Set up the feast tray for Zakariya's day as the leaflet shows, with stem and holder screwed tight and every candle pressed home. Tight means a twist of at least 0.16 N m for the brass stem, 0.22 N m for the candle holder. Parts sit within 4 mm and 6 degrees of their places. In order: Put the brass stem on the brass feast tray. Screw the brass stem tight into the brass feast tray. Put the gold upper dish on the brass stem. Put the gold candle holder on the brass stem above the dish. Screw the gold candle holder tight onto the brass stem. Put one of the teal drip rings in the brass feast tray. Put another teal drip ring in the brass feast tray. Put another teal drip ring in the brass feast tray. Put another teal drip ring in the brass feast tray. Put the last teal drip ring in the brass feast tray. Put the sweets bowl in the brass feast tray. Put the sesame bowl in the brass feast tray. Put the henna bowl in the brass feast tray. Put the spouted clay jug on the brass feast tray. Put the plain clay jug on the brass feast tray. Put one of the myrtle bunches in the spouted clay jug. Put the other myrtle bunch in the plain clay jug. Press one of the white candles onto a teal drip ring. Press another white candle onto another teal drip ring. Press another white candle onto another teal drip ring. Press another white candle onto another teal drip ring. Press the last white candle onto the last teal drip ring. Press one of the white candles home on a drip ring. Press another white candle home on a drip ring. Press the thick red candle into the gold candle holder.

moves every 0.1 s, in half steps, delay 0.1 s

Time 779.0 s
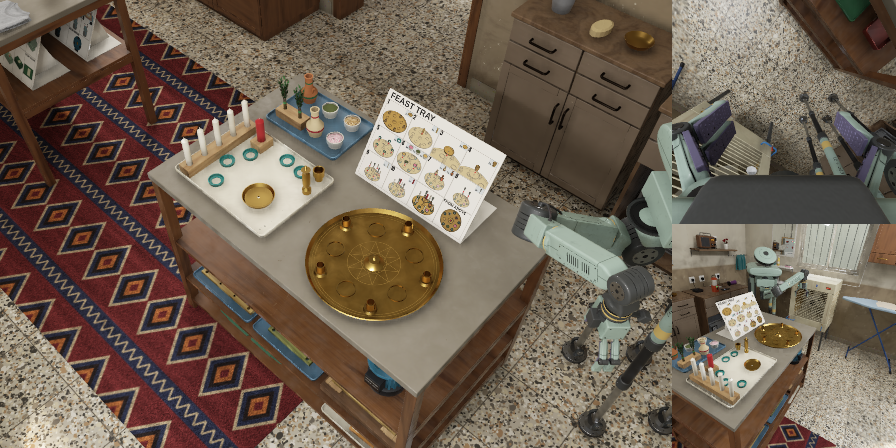C551 R662848439500600500501500600120e637829515

hold
R500496500
R500484500e500484500
R500468500e500468500
R500456500e500458500
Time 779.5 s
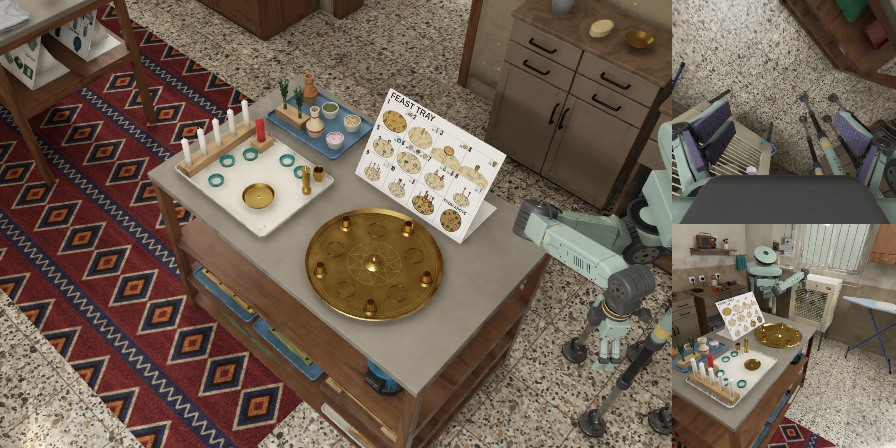C551 R662846439500600500501500600120e637827515

R500446500e502452498
R500450500e502454500
R500458500e500458500
R500462500e500460500
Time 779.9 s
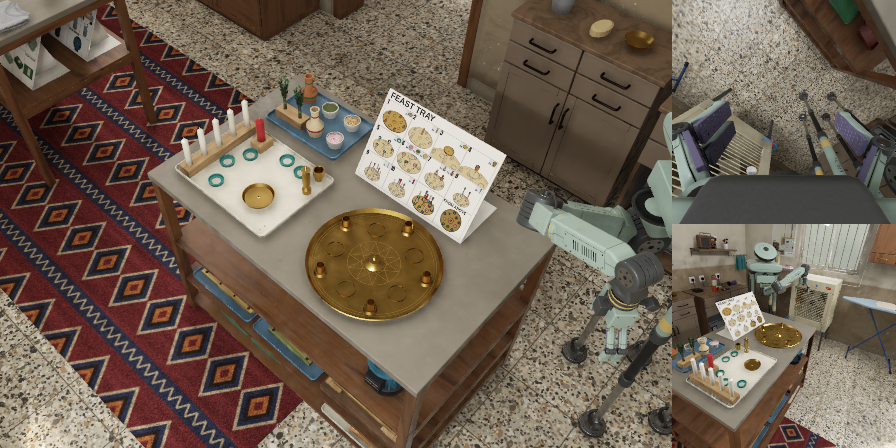C551 R662835439500600500501500600120e638817515

R500460500e500460500
R500458500e500458500
R500460500e500458500
R500460500e500458500
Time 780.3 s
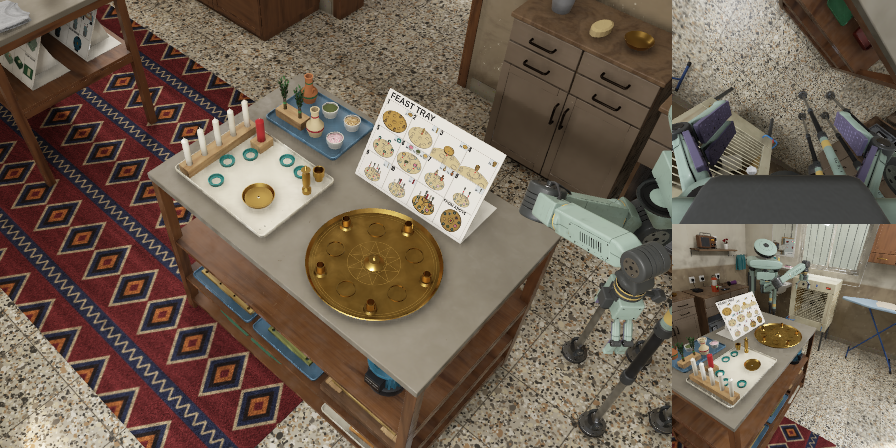C551 R662827439500600500501500600120e638809515

R500466500e498464502
R500478500e496472502
hold
hold
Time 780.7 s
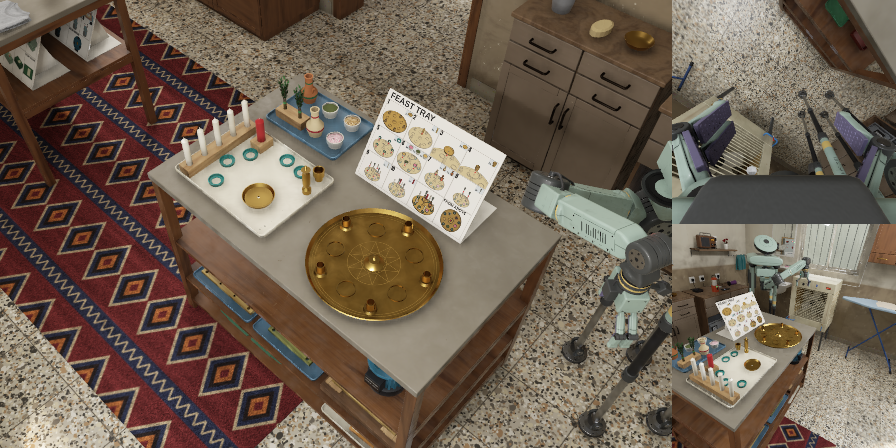C551 R663821439500600500501500600120e637801515

hold
hold
hold
B500501499
B502506497
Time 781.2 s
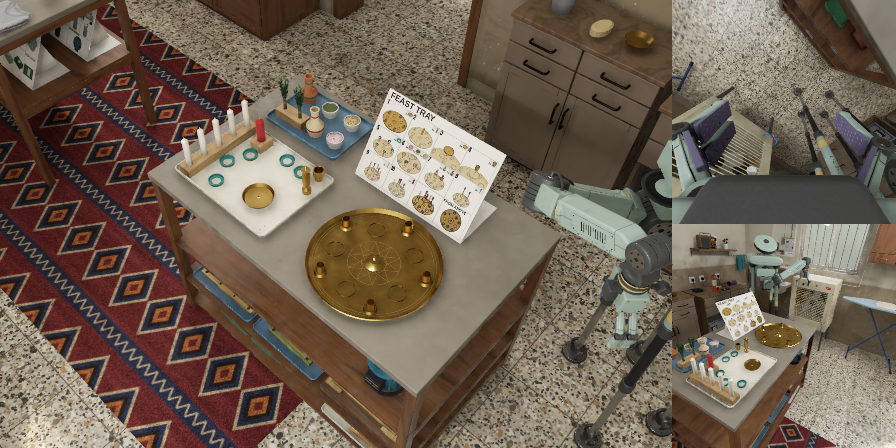C551 R662821439500600500501500600120e637801515

B505514494
B508521490
B510528487
B511533485
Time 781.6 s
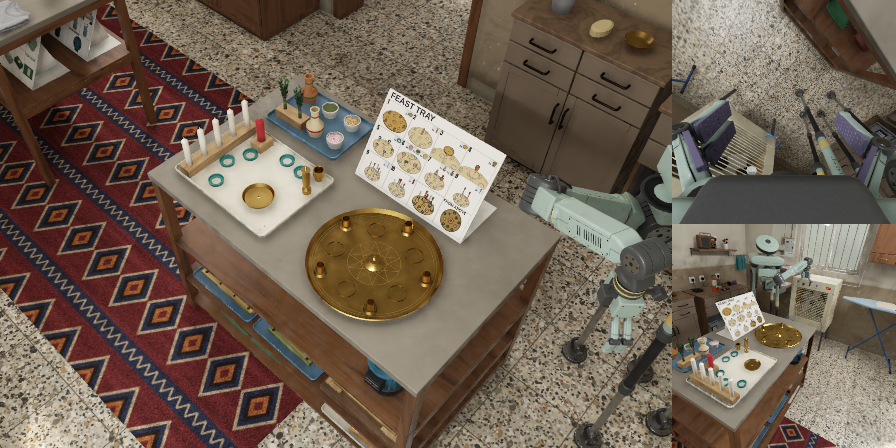C551 R658821435500600500504500600120e635801513

B512536483
B514539481
B514539481
B514538482
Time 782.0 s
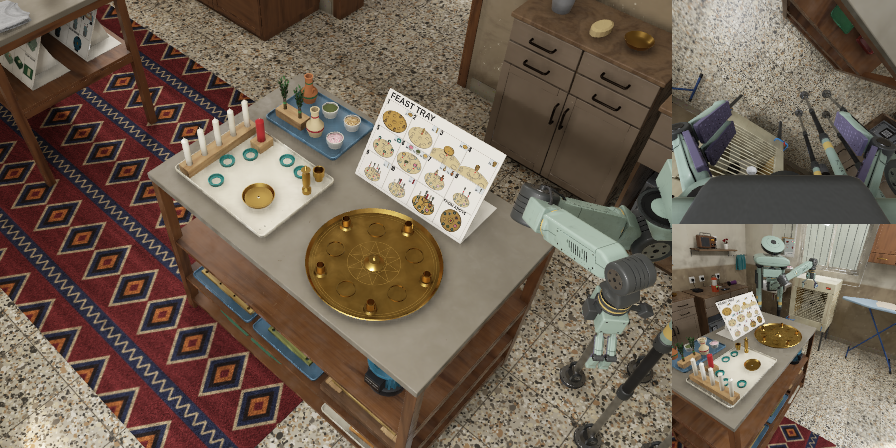C551 R647821426500600500509500600120e629801505

B513536483
B512533484
B510527487
B507521490
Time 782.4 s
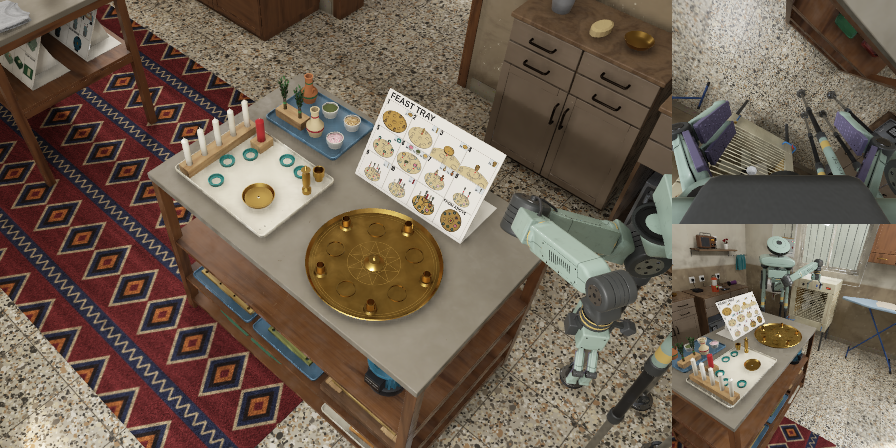C551 R637821417500600500514500599120e622801497

B505514493
B502507496
hold
B500501500
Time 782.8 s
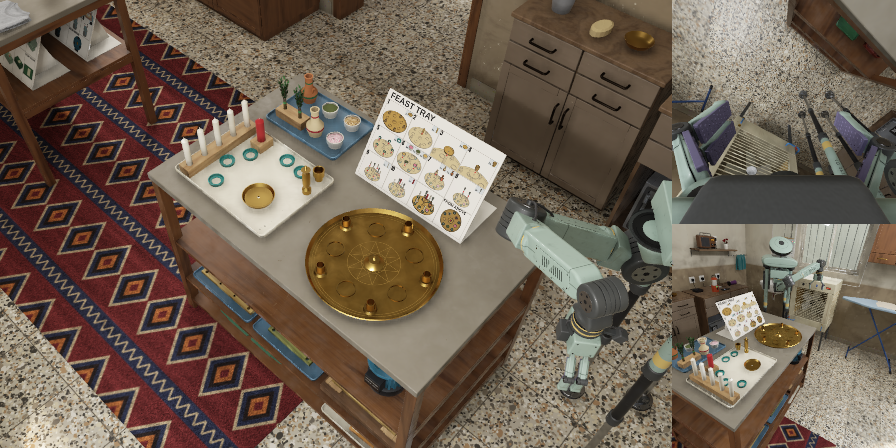C551 R633821414500600500516500599120e619801493

B501502500
B501503499
B502504498
B502505497
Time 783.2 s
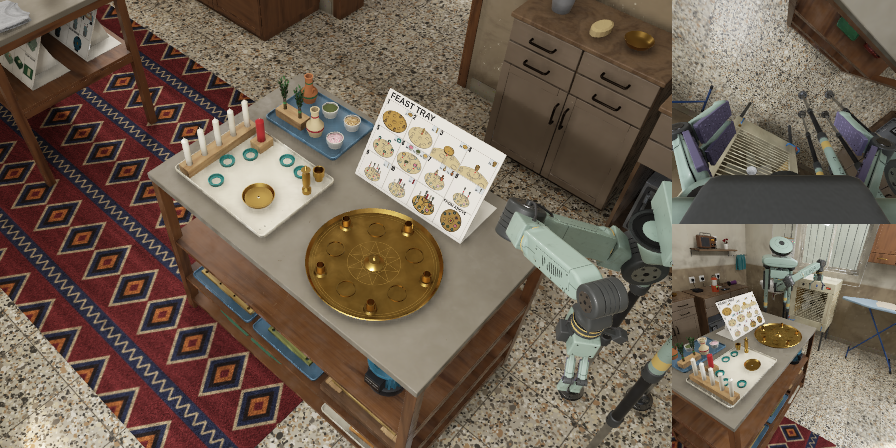C551 R632821414500600500516500599120e618801493

B502506497
B502506497
B502507497
B502507497
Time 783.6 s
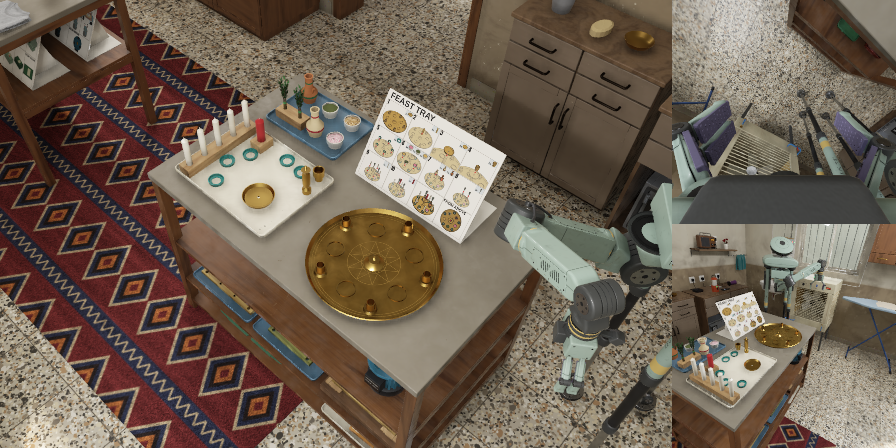C551 R631821413500600500517500599120e617801492

B503508497
B503509496
B503509495
B503509495
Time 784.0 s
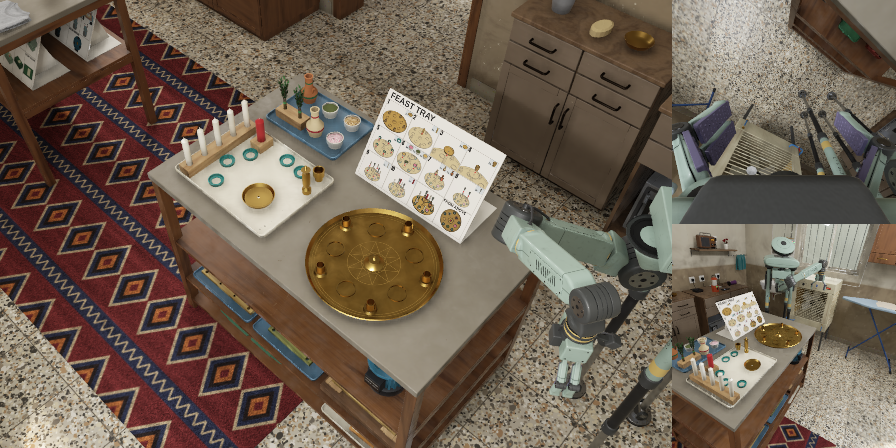C551 R628821411500600500518500598120e616801490

B504509496
B504510496
B503510495
B503511495
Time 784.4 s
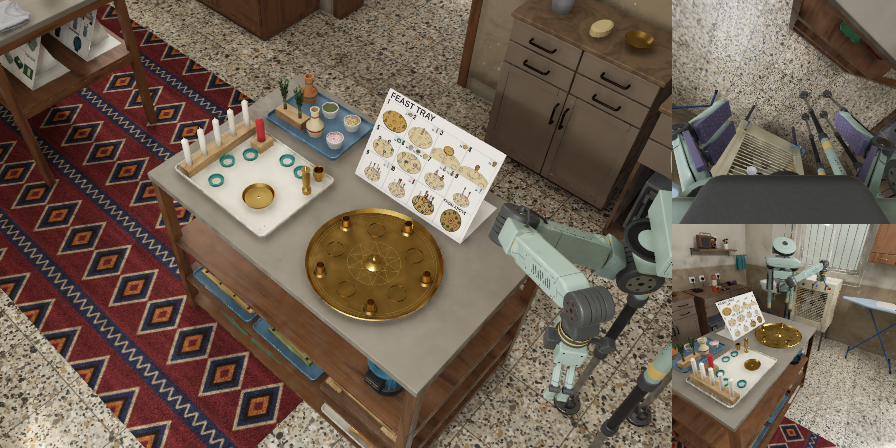C551 R625821409500600500519500598120e614801489

B503511495
B504510495
B504510495
B504510495
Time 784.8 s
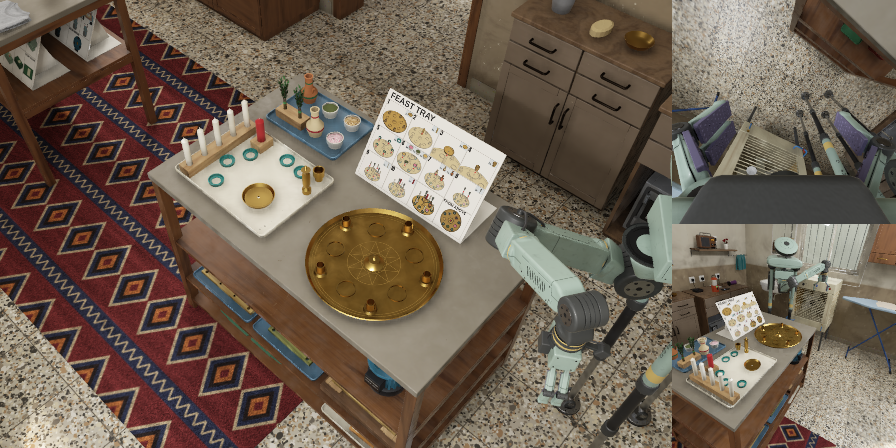C551 R622821407500600500521500598120e612801486

B503509496
B503509496
B503509496
B503508496
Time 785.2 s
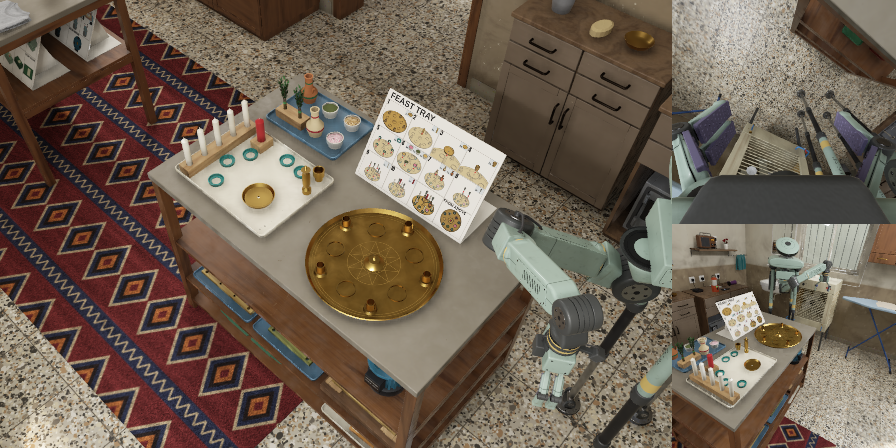C551 R619821405500600500522500598120e609801485

B502508496
B502507496
B502506497
B502505498
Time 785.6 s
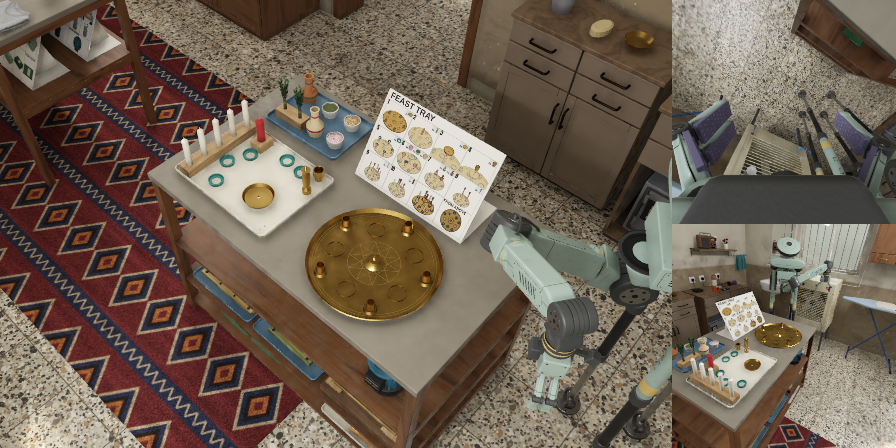C551 R616821403500600500523500597120e608801483

B502505498
B502504498
B501503498
B501502499
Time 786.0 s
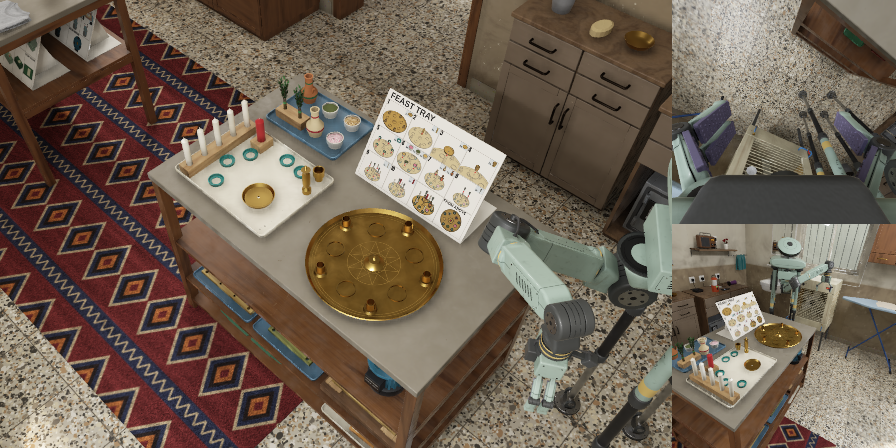C551 R614821402500600500524500597120e607801482

hold
hold
hold
hold
hold
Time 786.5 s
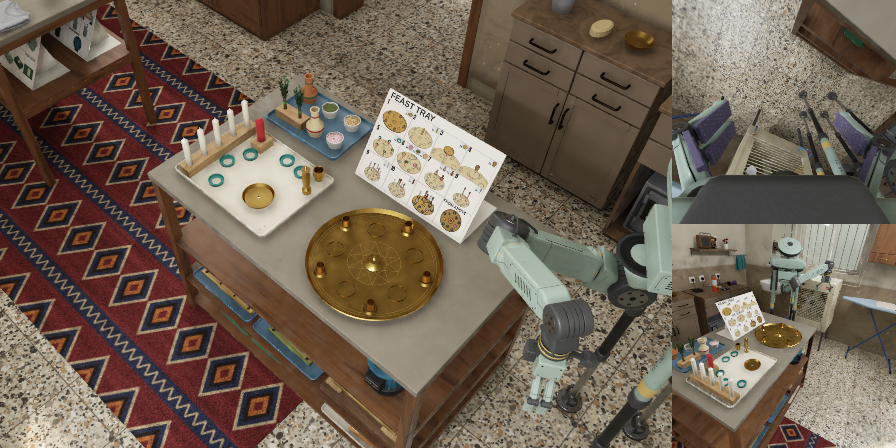C551 R614821402500600500524500597120e606801482

hold
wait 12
R500500500500506500500
R500500500500530500500e513474515
R500500500500560500500
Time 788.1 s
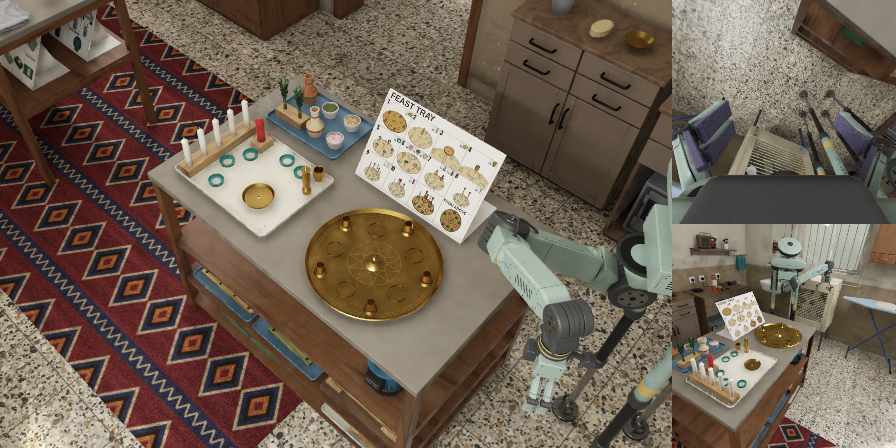C551 R614821402500600500528500596120e606801482

R500498500500588500500
R500500500498604500500
R500500500498608500500
R500500500500610500500e511482507
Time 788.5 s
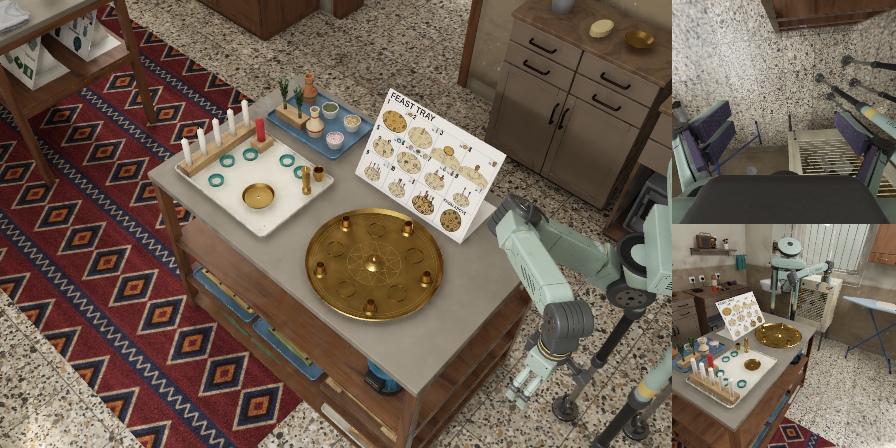C551 R614821402500600500581500558120e611792486

R500498500500610500500e504494502
R500500500500608500500e500500502
R500500500500608500500e498504500
R500500500500610500500e498504500
